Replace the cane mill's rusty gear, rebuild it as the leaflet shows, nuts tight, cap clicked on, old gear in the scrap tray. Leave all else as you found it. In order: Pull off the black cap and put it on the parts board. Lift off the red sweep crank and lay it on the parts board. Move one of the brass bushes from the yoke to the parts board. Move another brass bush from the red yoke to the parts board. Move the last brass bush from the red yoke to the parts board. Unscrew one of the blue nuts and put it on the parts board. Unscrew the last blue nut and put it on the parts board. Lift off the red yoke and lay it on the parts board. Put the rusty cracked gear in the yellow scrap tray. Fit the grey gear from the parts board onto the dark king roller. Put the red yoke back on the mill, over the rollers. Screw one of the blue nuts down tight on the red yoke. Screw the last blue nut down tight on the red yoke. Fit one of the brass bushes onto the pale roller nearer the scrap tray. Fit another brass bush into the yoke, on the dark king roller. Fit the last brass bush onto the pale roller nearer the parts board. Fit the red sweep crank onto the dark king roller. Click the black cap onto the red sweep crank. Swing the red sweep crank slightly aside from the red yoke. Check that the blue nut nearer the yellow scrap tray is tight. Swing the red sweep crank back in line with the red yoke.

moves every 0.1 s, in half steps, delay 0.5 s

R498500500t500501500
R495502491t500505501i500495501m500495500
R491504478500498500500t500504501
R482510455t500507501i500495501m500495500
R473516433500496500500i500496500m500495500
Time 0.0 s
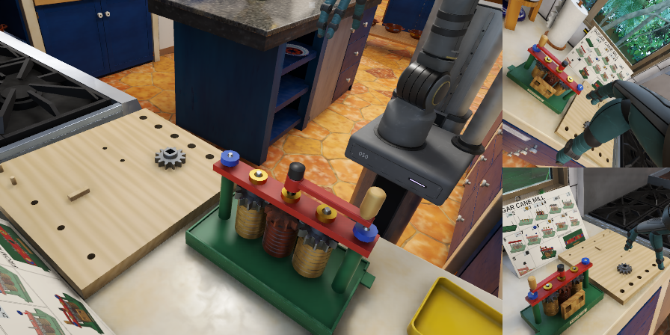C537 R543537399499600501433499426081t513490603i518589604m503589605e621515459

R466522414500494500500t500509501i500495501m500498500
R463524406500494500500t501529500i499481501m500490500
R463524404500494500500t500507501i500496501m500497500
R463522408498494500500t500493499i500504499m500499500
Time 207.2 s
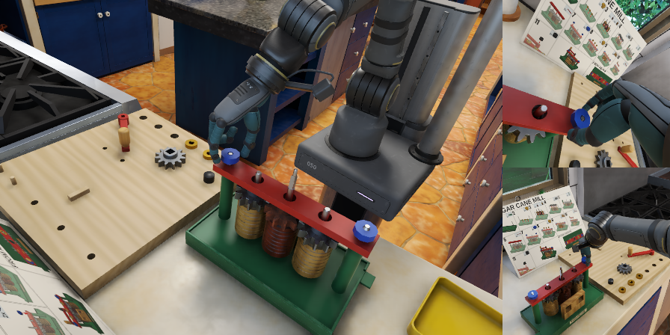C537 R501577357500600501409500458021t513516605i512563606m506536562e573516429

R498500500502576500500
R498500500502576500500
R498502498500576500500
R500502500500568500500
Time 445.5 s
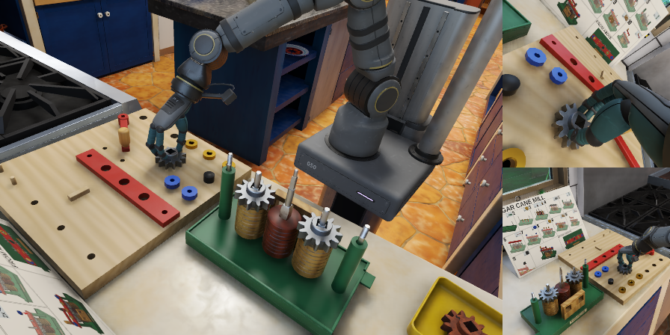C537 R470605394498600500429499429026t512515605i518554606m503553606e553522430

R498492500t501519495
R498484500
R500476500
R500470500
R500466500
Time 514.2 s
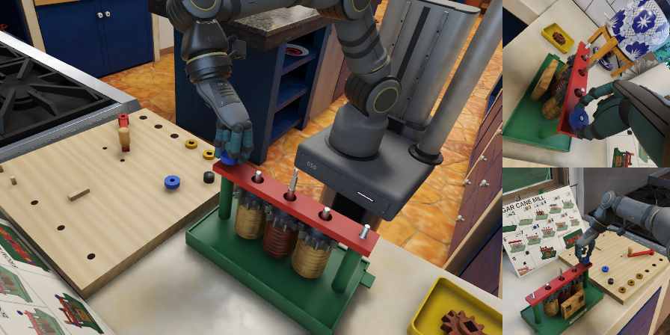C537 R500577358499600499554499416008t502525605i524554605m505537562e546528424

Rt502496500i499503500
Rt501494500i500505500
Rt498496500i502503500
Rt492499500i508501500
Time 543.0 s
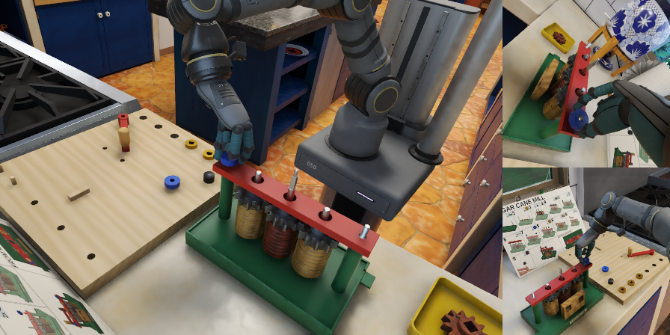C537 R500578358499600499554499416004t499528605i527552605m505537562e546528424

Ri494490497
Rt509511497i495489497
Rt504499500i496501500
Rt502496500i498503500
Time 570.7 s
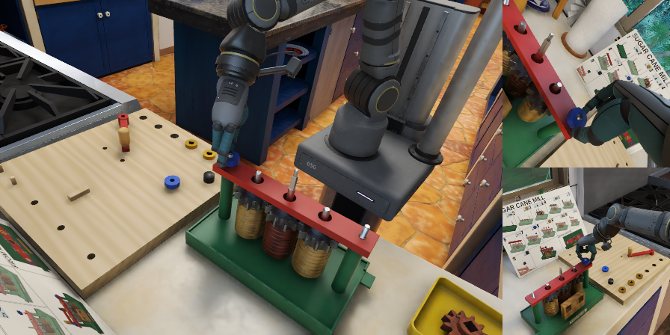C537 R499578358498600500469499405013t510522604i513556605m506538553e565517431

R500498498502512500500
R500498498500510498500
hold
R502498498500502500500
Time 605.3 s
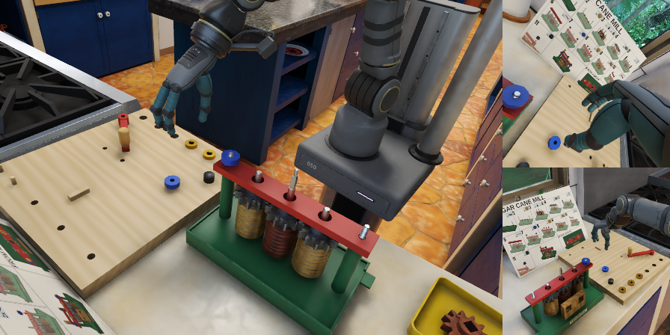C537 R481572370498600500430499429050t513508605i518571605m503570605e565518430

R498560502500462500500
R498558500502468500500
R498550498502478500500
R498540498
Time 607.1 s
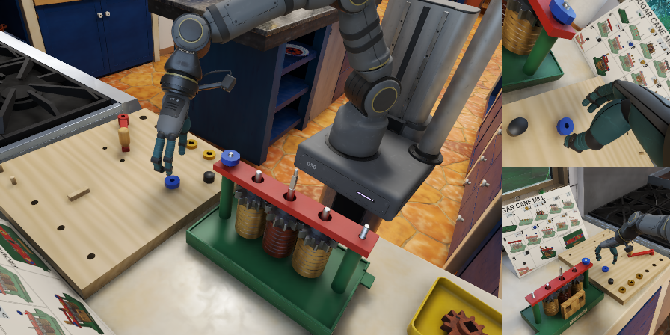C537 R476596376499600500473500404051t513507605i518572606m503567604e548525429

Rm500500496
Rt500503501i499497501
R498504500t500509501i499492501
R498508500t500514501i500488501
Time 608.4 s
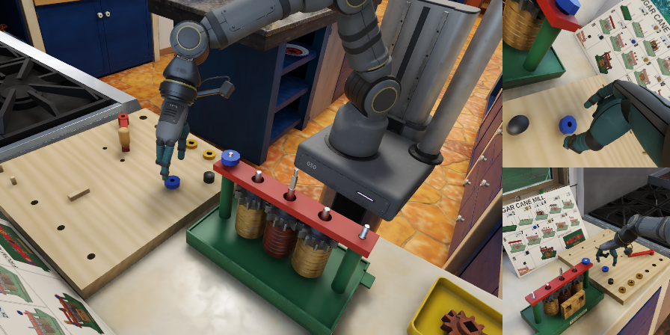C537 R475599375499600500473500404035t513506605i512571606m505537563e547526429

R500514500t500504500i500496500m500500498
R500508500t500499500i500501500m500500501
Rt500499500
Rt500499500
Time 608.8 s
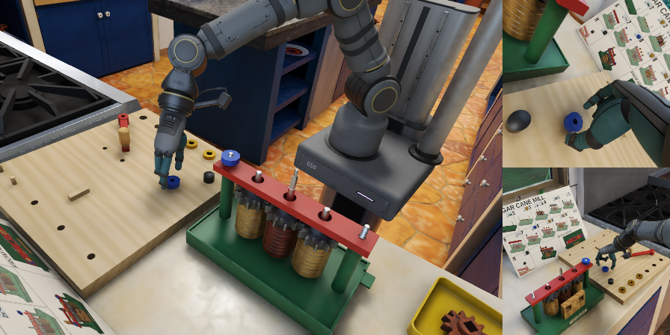C537 R474605375499600500473500404030t513510605i513569606m505536563e544528429

hold
hold
Rt500504500i500496500
R498498500t500505500i500495500
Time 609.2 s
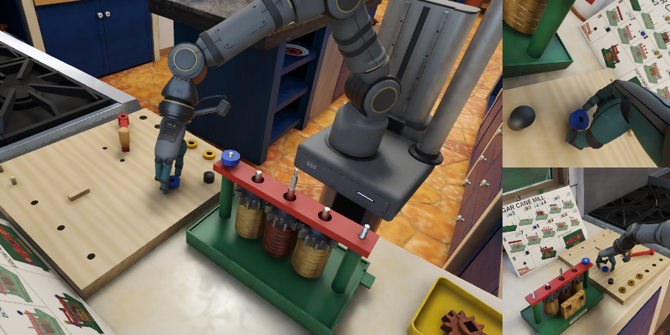C537 R474608375499600500473500404026t513512605i513566606m505537561e543529428

Rt500505500i500495500
R498500500t500505500i500494500
Rt500504500i500494500
Rt500504500i500494500
Rt500504500i500494500
Rt500500499i500498500
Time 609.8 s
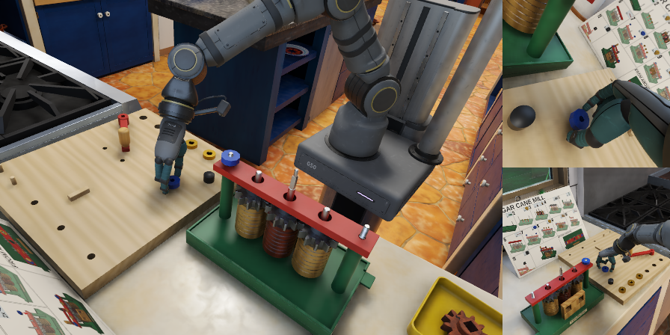C537 R474608375499600500473500404023t513514605i513564606m505536562e543529428

Rt500504499i500494498m500500499
Rt500506499i501493498m500500497
Rt501508499i501493498
Rm500500497
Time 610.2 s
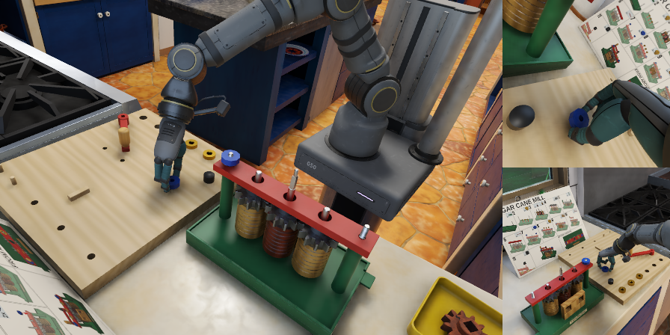C537 R474608375499600500473500404017t513518605i513558606m505536562e543529428

Rm500500497
Ri501493499
Rt500508499m500500497
hold
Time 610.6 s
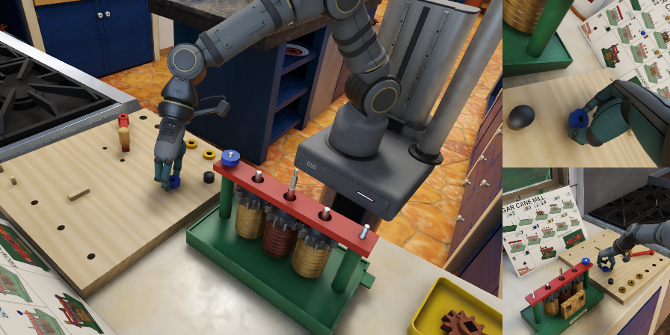C537 R474608375499600500473500404015t513518604i513556605m505537561e543529428

Rt500508498i501492498m500500497
hold
Rt501508498m500501498
hold
Ri501492498m500501499
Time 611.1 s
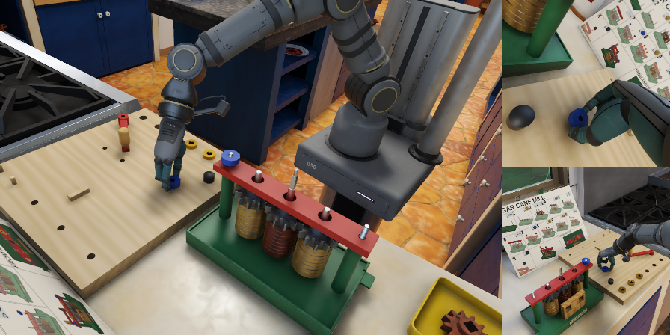C537 R474608375499600500473500404015t513519605i513556606m505537557e543529428

Rt501509498
Ri501491497
hold
R500498500t501510498
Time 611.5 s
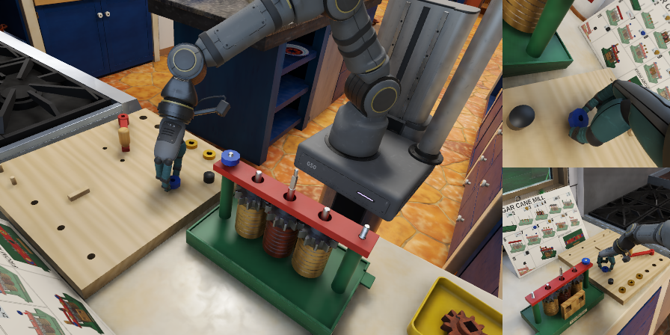C537 R474608375499600500473500404015t513519604i513556606m505537554e543529428

R500494500i501491498
R500488500
R498480500
R498470500i502490497
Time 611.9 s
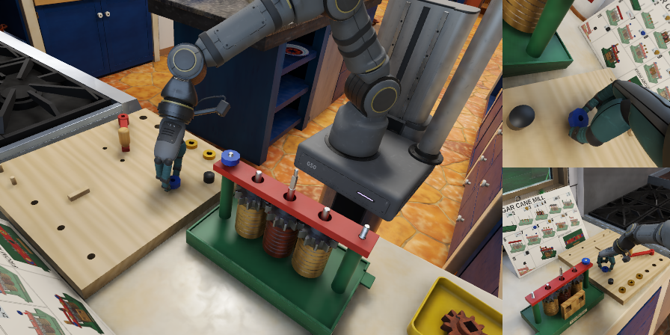C537 R474608375499600500473500404015t513519604i513556605m505538553e543529428

R498458502t501510498i502489497
R498448502t501511498
R500438500
R498426500500498498500
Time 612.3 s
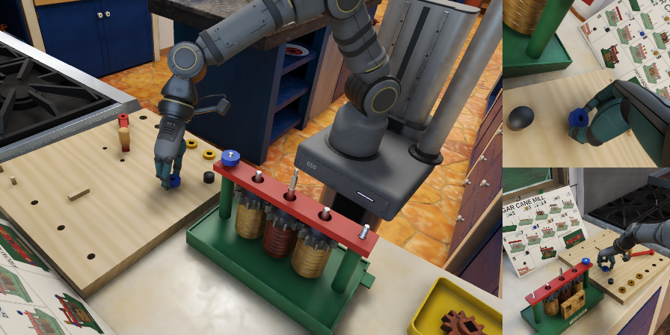C537 R474607375499600500473500404015t513520604i512556605m505538553e543529428

R500414500500494498500
R500404500500490500500
R502398498500486500500
R507396495500486500500
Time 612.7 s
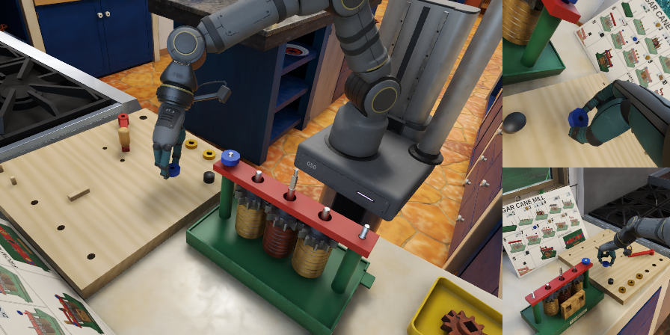C537 R474600375499600500473500404015t513520604i513556605m505538553e545527429

R516400486500486500500
R532406476500486500500
R550422465498486500500
R565440455500484498500
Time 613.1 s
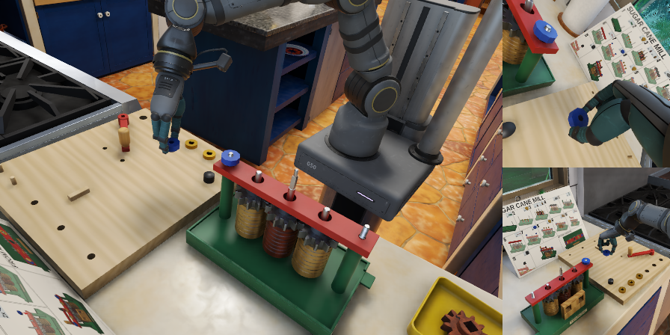C537 R474584375499600500477500403015t513520604i513556605m505538553e548525429

R577464446500486498500
R582480439500486500500
R586492438500486500500
R588496438500486500500
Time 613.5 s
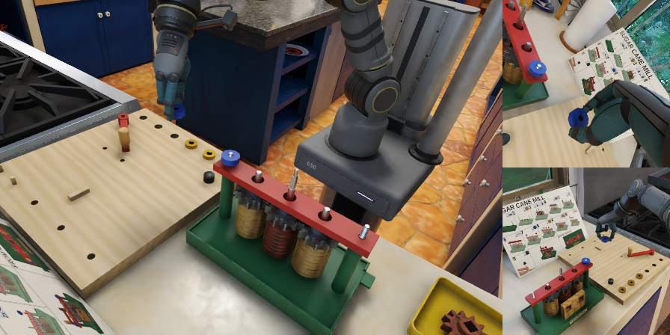C537 R478567372498600500486500401015t513520604i513556605m505538553e549525429

R588498438500486498500
R588498438498486498500
R588498440498486500500
R588500440500484500500
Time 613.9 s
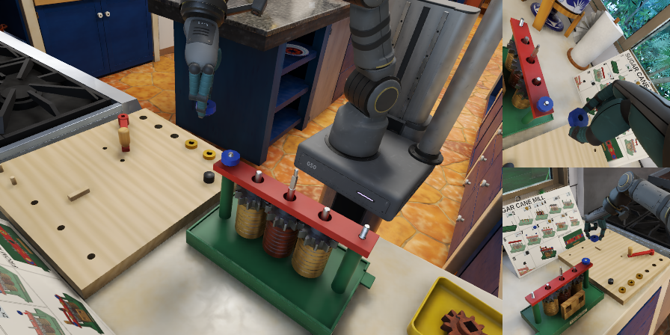C537 R491560363499600500494500400014t513520604i513556605m505538553e555522428

R588500440500484500500
R586500438500486500500
R586498438500486500500
R586498438500486500500
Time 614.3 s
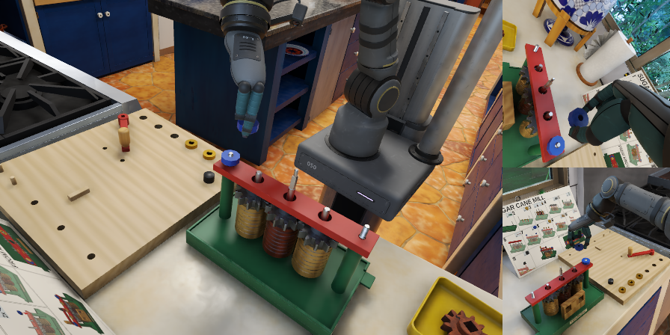C537 R507560352499600500503500400014t513520604i513556605m505538553e561519427

R584500439500486498500
R579502443498488498500
R568514449498490500500
R557526458
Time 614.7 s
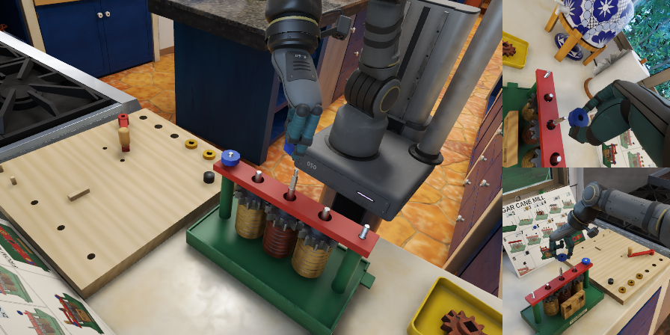C537 R522560341499600500512500401014t513520604i513556605m505538553e565518426

R541538472500496500500
R527542482
R513542492
R505536497
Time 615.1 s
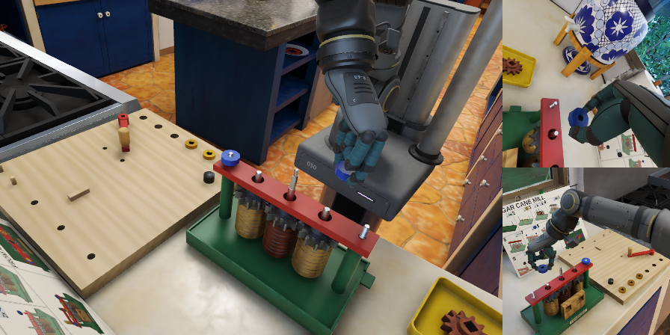C537 R537560330499600500520500402014t513520604i513556605m505538553e567519423

R500526500
R498516500
hold
hold
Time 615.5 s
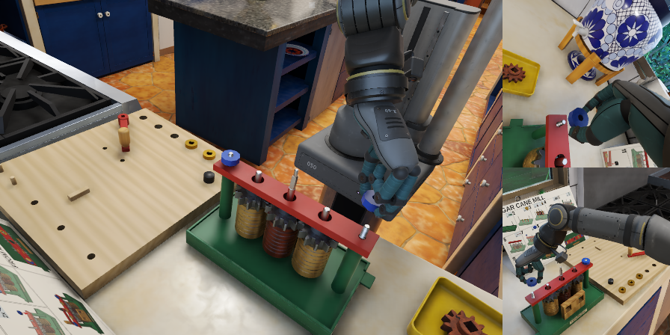C537 R544567325499600500522500402014t513520604i513556605m505538553e567519421

R498500502
hold
hold
hold
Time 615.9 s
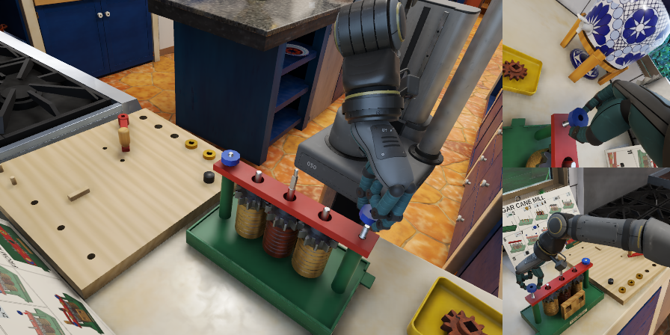C537 R545572325499600499522500402014t513520604i513556605m505538553e567519421

hold
R500500500
R500504500
R500506500
R500508500
R498508500
R498508500
R498506500
R498506500
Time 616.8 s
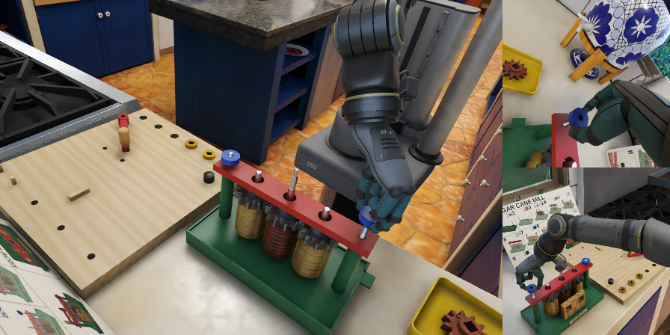C537 R545572325499600499522500402014t513520604i513556605m505538553e567519421

R498506500
R500508502
R500508502
R500506502
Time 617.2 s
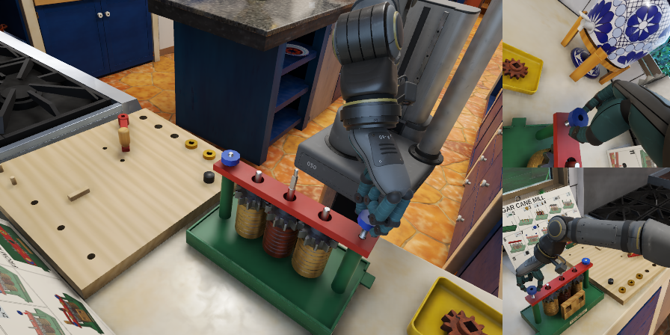C537 R545574325499600499522500402014t513520604i513556605m505538553e567520420

R498506500
R498508500
R498508500
R498508502
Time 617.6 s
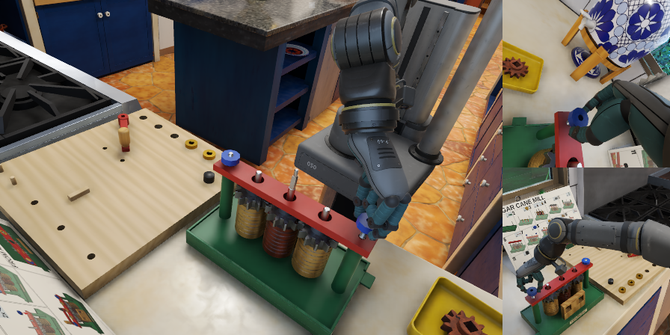C537 R545575325499600499522500402014t513520604i513556605m505538553e567520420

hold
hold
R500500500
hold
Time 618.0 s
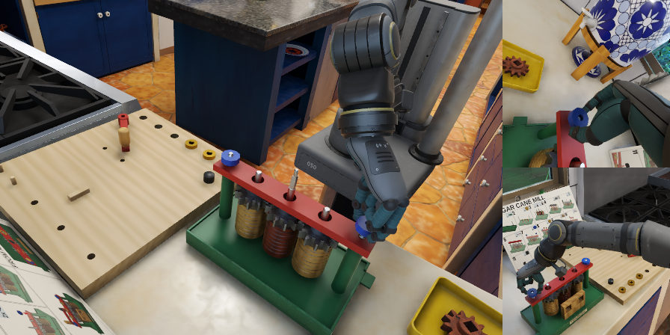C537 R545577325499600499522500402014t513520604i513556605m505538553e567520420

R502500500
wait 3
Rt500500499i500500499m500500501
Rt500495500i500505500m500500502
Rt497496500i504504500m500500503
Rt491499500i509501500
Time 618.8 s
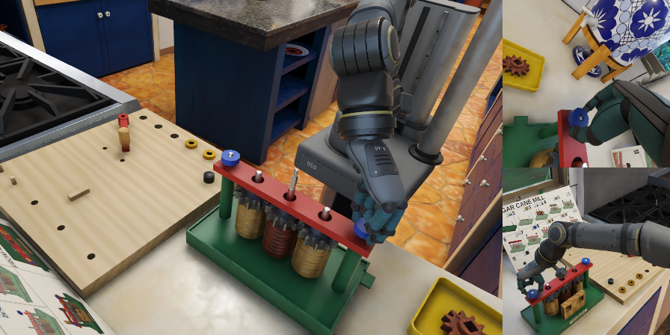C537 R545577325499600499522500402014t512520604i513556605m505538553e567520420

Rt487504500i513496500m500500502
Rt487506500i512494500
Rt494508500i506493500m500500501
Rt502510500i499490499m500500501
Rt508513499i493488497m500500501
Rt511509500i493489497
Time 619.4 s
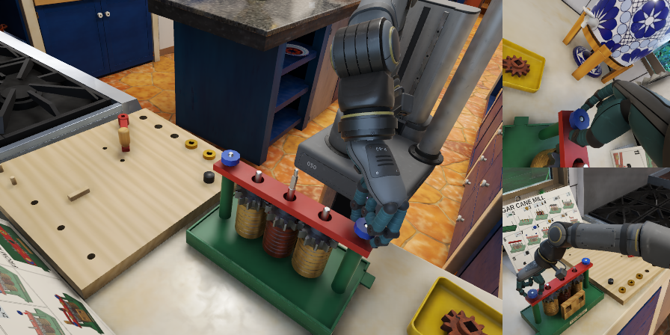C537 R545578325499600499522500402020t509516604i517560605m505538556e567520420

Rm500500501
Rt510508499i494490497
R498500502t510508498i494490496
Rt510509498i493490496
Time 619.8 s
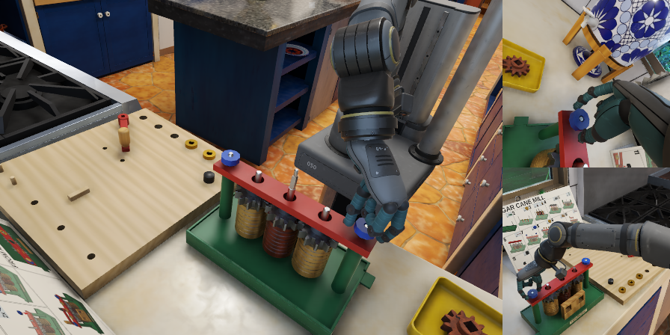C537 R545577325499600499522500402009t499524604i527552605m505538557e567520420

Rt511509497i493490495
Rt511510497i494489496
Rt510512496i495488496
Rt509513497
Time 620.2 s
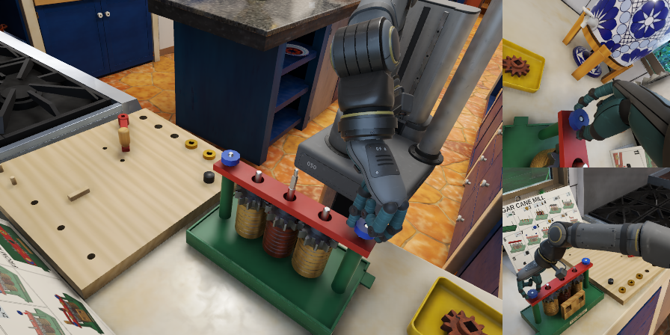C537 R545577325499600499522500402009t502524605i525553606m505538558e567520420

Rt504500500i497500500
Rt502498500i498502500
Rt501496500i498504500
Rt499497499i500503499m500500501
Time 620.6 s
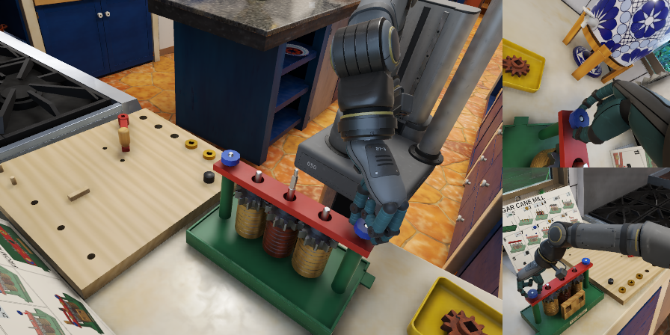C537 R545578325499600499522500403013t508521605i517555605m505538558e567520420

Rt493498500i506501500
Rt487502500i513498500
Rt485505500i515495500
Rt490507500i510493500
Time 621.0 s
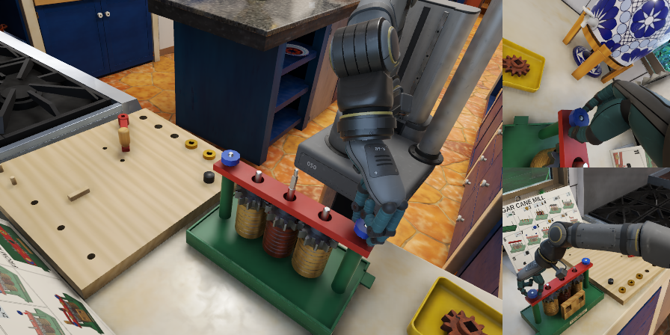C537 R545578325499600499522500402016t513519605i513557606m505538558e567520420

Rt498510500i502491499
Rt506513499i495488497
Rt509513498i493487496
Rt510508499i494490497
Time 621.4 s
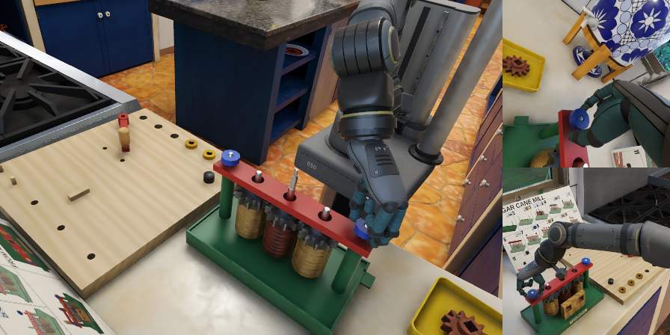C537 R545577325499600499522500402020t507516605i518560605m505538559e567520420

Rt510507499i494490497
Rt510507499i493491497
Rt510508498i492491496
Rt511509498i492490496
